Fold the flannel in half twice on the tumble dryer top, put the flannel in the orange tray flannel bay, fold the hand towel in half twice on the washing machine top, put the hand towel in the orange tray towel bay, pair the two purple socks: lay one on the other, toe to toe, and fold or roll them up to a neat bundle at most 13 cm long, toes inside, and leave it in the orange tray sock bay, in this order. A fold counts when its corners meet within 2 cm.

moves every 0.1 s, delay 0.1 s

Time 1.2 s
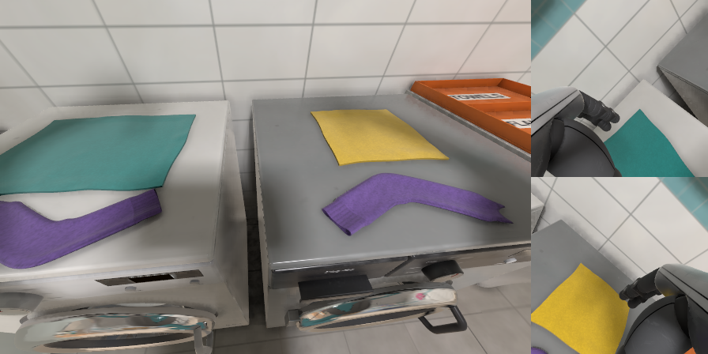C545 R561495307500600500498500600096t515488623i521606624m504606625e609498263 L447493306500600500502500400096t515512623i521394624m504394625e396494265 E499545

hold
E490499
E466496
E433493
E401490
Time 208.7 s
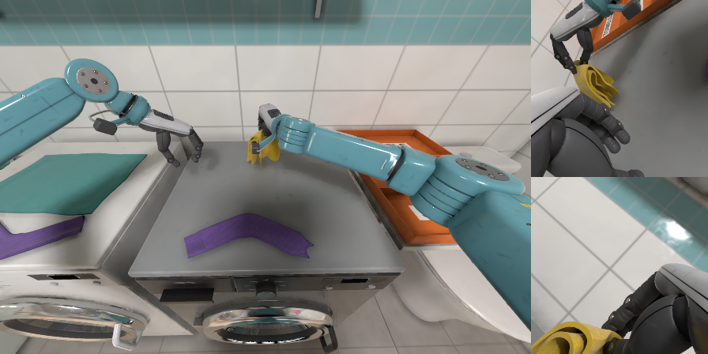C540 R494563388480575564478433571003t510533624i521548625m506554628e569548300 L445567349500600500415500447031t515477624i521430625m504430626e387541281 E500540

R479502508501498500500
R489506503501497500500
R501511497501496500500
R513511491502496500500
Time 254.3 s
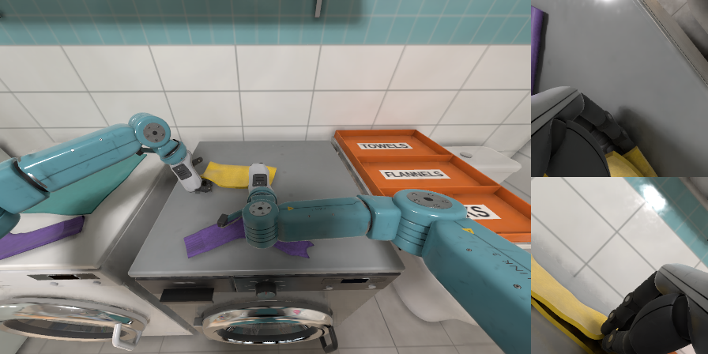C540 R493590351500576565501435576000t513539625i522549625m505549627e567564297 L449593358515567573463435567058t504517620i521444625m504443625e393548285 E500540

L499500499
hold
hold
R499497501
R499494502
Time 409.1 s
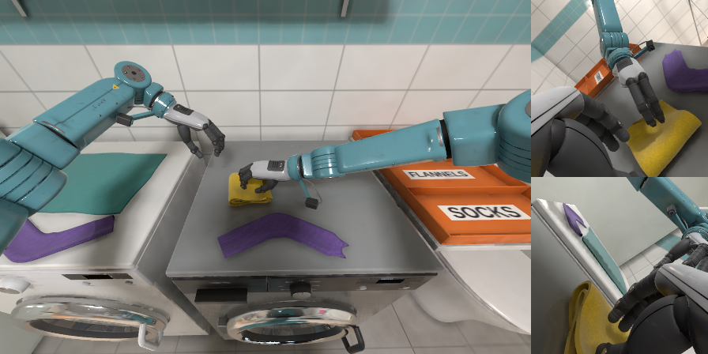C540 R489589344456586528412453508025t515527624i521567625m504568625e581522295 L459567357521598498402521505036t515479624i521427625m504427625e410540296 E500540

R501496500 Lt500499500i500501500
R502492500 L501500499501501501500t500492498i499505499m500503499
R503487499499501499500 L503500498501500502500t500498500i500503500m500502500
R506484498499503499500t500499500 L505501498500499503500t500495499i500504499
R512483498498504499500t500501500 L507502497500499503500t501487497i500509498m500504499
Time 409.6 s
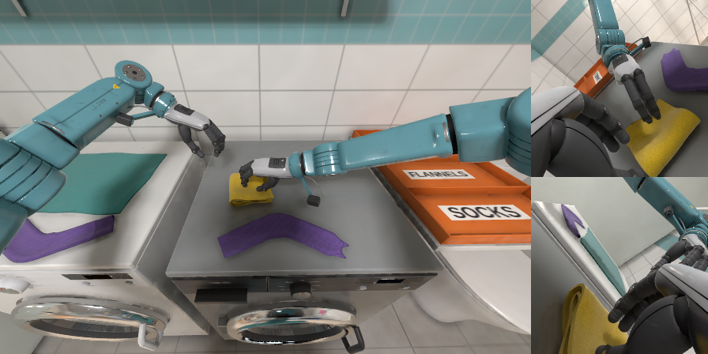C540 R490585344457586528412454509027t515525624i521567625m504568625e582517293 L459567356519598499402519505030t515475624i521431625m504429625e409539295 E500540

R520485497498505499500 L509502497500499503500t500499500i500501500m500501500
R523486496498505499500 L509503497500498503500t500494499i500504499m500503499
R523487495498504499500t500501500 L509503497500498503500t499508502i500495501m500499501
R523489495497503498500 L510503497m500500501
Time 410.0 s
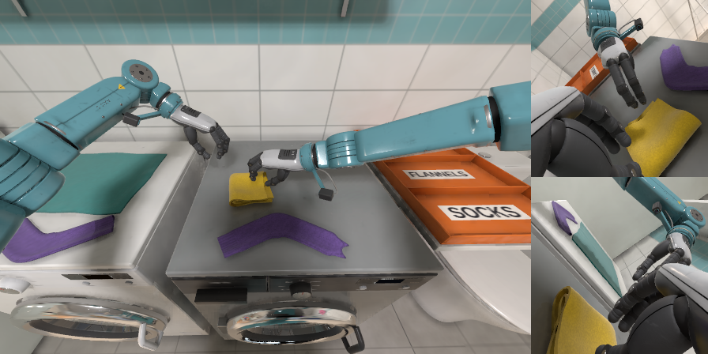C540 R499578342460587529412455516026t515526624i521567625m504568625e588511288 L463568355514599499401514503021t516469623i521435624m504432624e409539295 E500540

R523489495498503498500 L510503497500499502500i500496501
R523489495498504499500 L511504497500499502500
R524489495498504499500e515488484 L512504497500498502500
R524489495497505499500 L512505497500498503500
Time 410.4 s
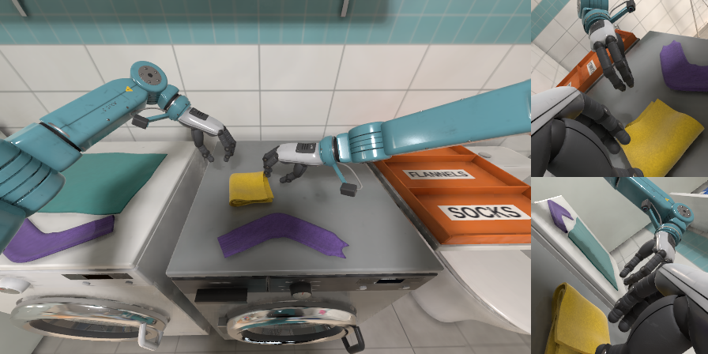C540 R509574340464589528413457523026t515526624i521567625m504568625e594504282 L467569354511599500401511502029t515475624i521431625m504431626e409540295 E500540

R524489495497507499500 L513505497500499503500
R523491495497508499500e516492482 L514505497500499503500
R523492496497508499500 L515505497500499503500
R524492496497507500500e519499482 L516506496500499503500
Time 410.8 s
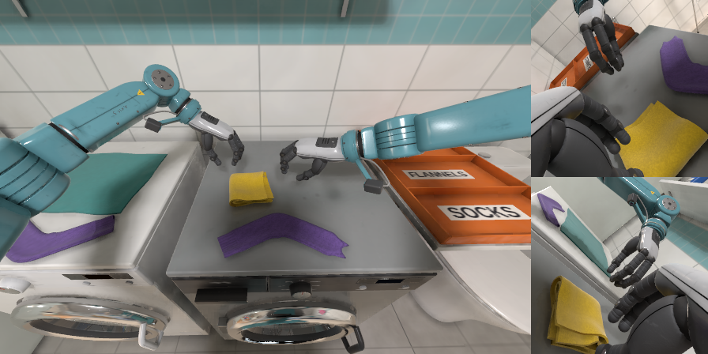C540 R519569338467590528415459533026t515526624i521567625m504568625e600500274 L473572353507600500400507499029t515475624i521431625m504431626e411540296 E500540

R524492495498507499500e522504482 L516506496500498502500
R524492496498507499500e522505482 L517506496500498502500
R522492497497507500500e519504483 L517506496500499502500
R521493497497506500500e517505484 L515506497500499502500
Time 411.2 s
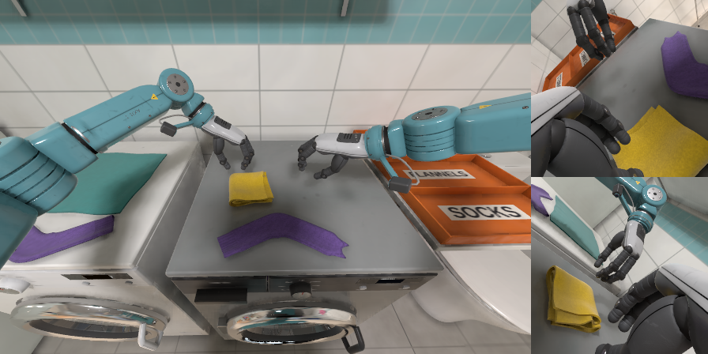C540 R529566337471591528419461543026t515526624i521567625m504568625e610502266 L480574351503600500400503497029t515475624i521431625m504431626e414540297 E500540

R520495497498505499500e515506485 L513506498500499502500
R516496497499505499500e512505488 L511504498
R511498499499504500500 L508502498500500501500
R506498500499502500500 L504501498
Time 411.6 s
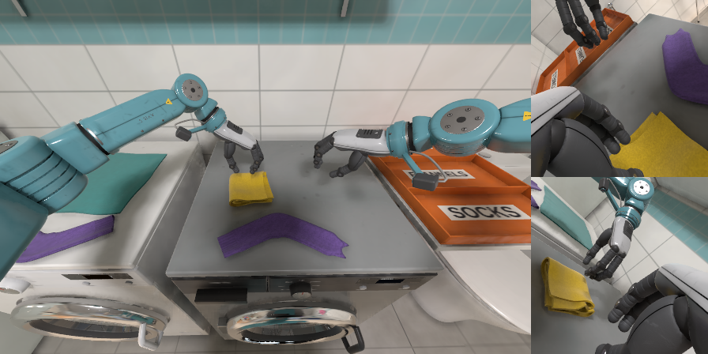C540 R537564335473592528422462550026t515526624i521567625m504568625e615505261 L485576350501600500400501496029t515475624i521431625m504431626e417540298 E500540

hold
R500500500
hold
hold
